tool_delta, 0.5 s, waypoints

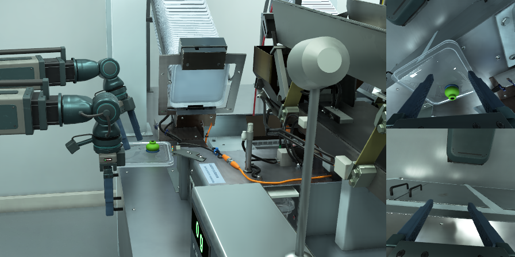R -193 594 1191, 0 100 0, -19 0 98, 80. L -176 580 1588, 32 94 -11, 33 0 94, 80. Camera 610, 1 32 95, 100 -2 0

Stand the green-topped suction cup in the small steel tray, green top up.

R500500500 L451498518
